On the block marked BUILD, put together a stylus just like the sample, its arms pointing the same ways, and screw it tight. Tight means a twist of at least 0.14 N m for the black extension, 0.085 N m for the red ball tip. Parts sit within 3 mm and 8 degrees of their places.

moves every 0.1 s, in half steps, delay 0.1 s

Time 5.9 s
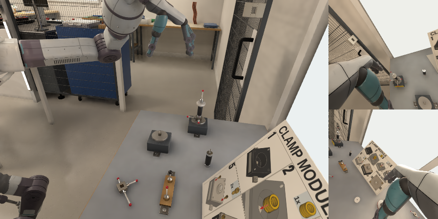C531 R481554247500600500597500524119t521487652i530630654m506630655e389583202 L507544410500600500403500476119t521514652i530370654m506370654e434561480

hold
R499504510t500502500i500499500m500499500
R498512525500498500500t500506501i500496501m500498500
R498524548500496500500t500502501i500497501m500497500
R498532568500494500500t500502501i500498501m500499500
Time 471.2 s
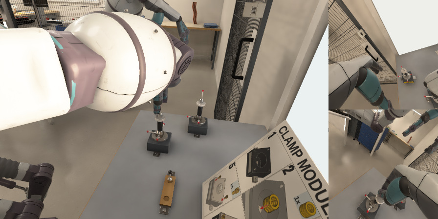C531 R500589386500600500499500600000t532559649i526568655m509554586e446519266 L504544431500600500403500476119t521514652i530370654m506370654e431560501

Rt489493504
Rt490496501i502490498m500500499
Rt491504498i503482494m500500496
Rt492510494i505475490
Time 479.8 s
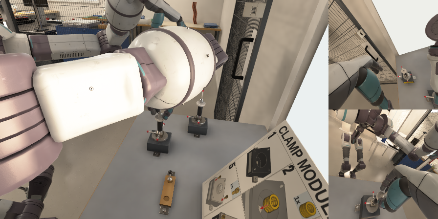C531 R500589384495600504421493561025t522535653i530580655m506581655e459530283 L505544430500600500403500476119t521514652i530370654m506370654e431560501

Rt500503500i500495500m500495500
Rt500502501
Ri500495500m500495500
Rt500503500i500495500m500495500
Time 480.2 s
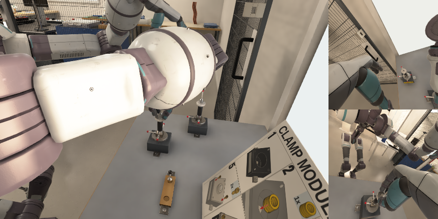C531 R500589384495600504421493561016t522539653i530574655m506576654e459530283 L505544430500600500403500476119t521514652i530370654m506370654e431560501

Rt500505500i500495500m500495500
Rt500505500i500495500m500495500
Rt500504500i500495500m500495500
Rt499500500i500499500m500495500
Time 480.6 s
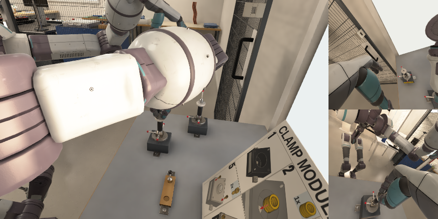C531 R500589384495600504421493561007t522543653i530569655m506571655e459530283 L505544430500600500403500476119t521514652i530370654m506370654e431560501

Rt500505498i500497498m500499499
Rt501511496i500493497m500498498
Rt501513496i500492497
Rt501511497m500497498
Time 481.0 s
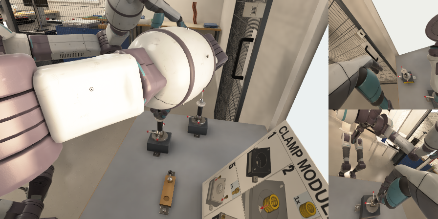C531 R500589384495600504421493561003t522545653i530567654m506569654e459530283 L505544430500600500403500476119t521514652i530370654m506370654e431560501

Ri499494498
Rt500509497m501496498
hold
Rt501511496i500494497
Rt501512496i500493497m500495498
Rt501514496i500492497
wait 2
Rt501514495m501494497
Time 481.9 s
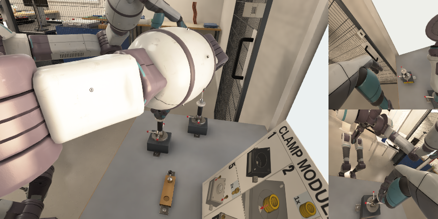C531 R500589384495600504421493562000t522547653i531564653m506569654e459530282 L505544430500600500403500476119t521514652i530370654m506370654e431560501

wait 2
R499498501500506500500t501516494i499493497m500493497
R499498501500512500500t501517494i499492497
R497498503501518499500
R499500504501522499500m501492496
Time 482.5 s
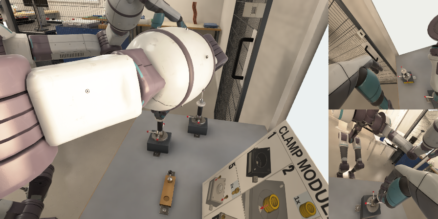C531 R500589384495600504425493566000t523548652i530562653m505569654e459530281 L505544430500600500403500476119t521514652i530370654m506370654e431560501

R499500504500528500500
R499500504500530500500
R499500504500530500500t499516494i499497499m501491496
R499502504500530500500
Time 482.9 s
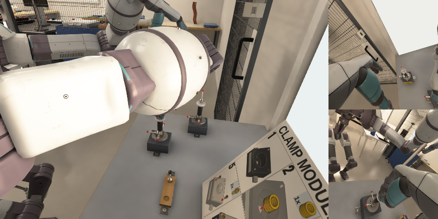C531 R500589384496600505438494578000t523548652i530559652m506570654e456529276 L505544430500600500403500476119t521514652i530370654m506370654e431560501

R497502506501530501500
R497502506503530500500t500517494i500499500m501490495
R499502504501530499500i500501500
R499502504500526500500
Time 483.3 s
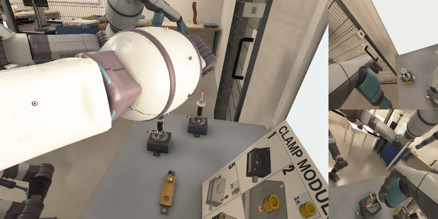C531 R500589384497600506455494589000t522548652i529557651m506570654e452528271 L505544430500600500403500476119t521514652i530370654m506370654e431560501

R499502504500522500500
R499502504501516501500i500502501
R499502504501510499500
hold
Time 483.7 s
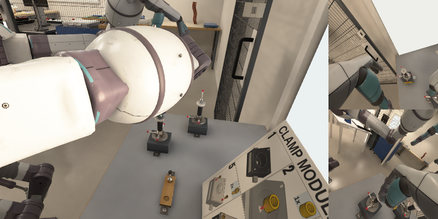C531 R500589384497600506468494595000t522548652i529557651m506570654e449526267 L505544430500600500403500476119t521514652i530370654m506370654e431560501

hold
Ri500503501m500489495
hold
hold
